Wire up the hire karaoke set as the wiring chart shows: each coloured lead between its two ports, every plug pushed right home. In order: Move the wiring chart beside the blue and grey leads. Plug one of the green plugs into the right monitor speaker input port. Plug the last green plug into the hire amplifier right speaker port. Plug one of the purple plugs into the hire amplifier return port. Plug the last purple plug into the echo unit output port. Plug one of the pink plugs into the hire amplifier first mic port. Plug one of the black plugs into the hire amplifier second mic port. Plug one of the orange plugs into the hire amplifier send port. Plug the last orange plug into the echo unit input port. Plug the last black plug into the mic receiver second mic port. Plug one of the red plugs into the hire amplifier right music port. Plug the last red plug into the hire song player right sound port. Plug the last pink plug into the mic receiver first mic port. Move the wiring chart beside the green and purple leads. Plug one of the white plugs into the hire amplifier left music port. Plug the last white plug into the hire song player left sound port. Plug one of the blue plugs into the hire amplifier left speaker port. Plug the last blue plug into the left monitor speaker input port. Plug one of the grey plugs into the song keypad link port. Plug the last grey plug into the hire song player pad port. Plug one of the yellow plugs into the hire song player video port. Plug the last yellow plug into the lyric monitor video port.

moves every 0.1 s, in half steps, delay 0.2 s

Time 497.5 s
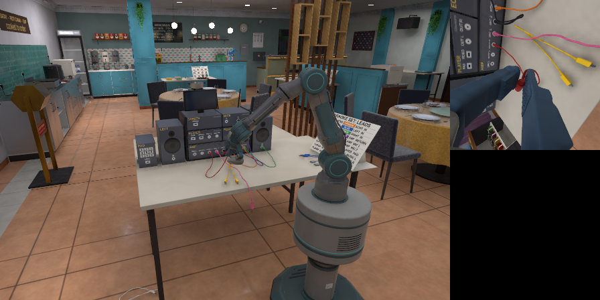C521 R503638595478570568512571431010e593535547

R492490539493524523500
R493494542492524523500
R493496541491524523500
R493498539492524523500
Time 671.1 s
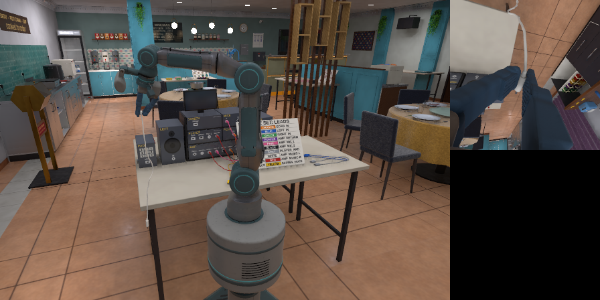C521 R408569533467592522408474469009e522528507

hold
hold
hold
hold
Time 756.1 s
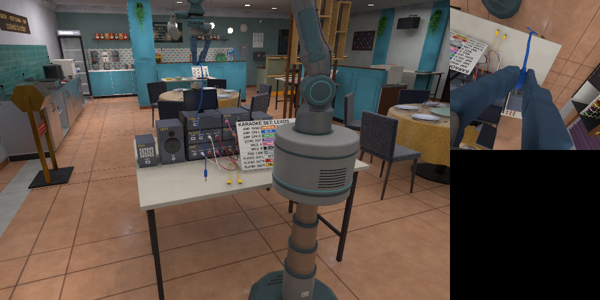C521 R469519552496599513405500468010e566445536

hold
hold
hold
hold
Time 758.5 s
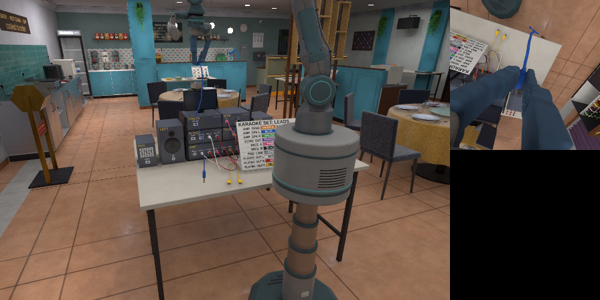C521 R469519552496599513405500468010e566445536

hold
hold
hold
hold
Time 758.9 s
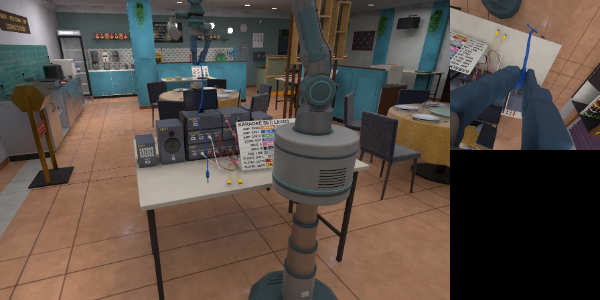C521 R469519552496599513405500468010e566445536

hold
hold
hold
hold
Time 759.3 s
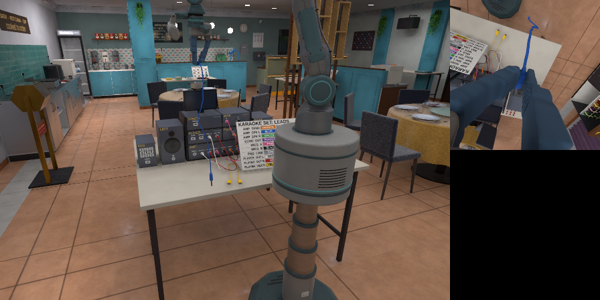C521 R469519552496599513405500468010e566445536

hold
hold
hold
hold
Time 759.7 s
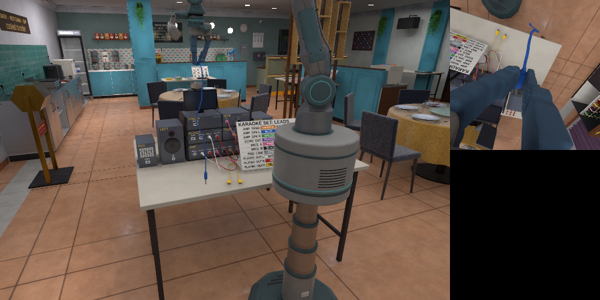C521 R469519552496599513405500468010e566445536

hold
hold
hold
hold
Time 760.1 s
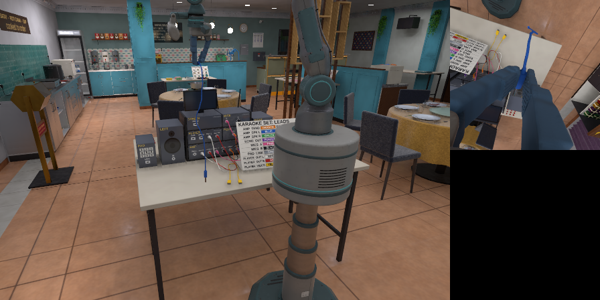C521 R469519552496599513405500468010e566445536

hold
hold
hold
hold
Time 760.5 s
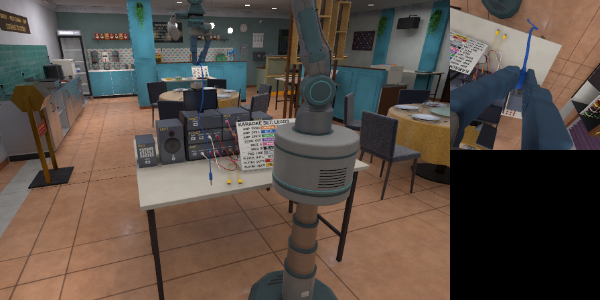C521 R469519552496599513405500468010e566445536

hold
hold
hold
hold
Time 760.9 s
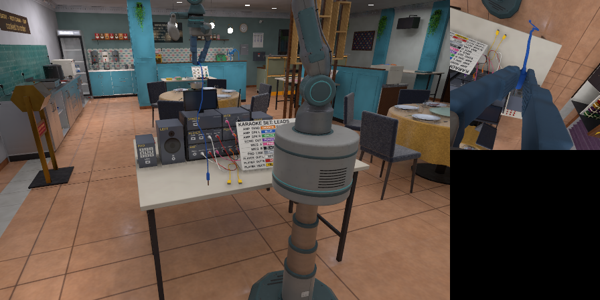C521 R469519552496599513405500468010e566445536

hold
hold
hold
hold
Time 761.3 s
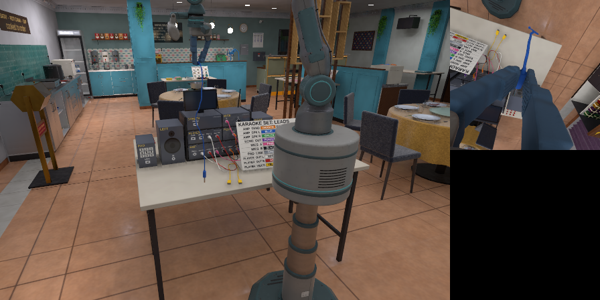C521 R469519552496599513405500468010e566445536

hold
hold
hold
hold
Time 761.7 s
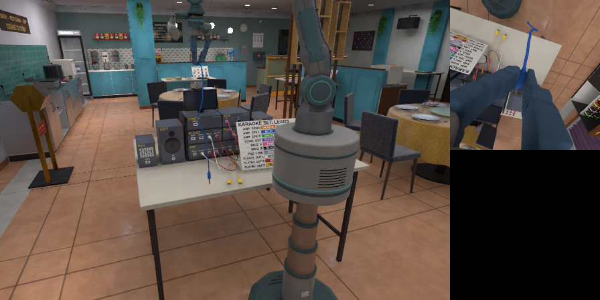C521 R469519552496599513405500468010e566445536

hold
hold
hold
hold
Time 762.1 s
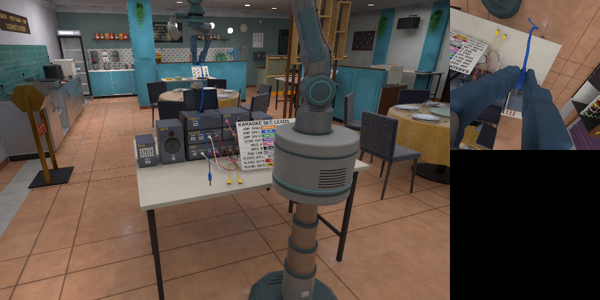C521 R469519552496599513405500468010e566445536

hold
hold
hold
hold
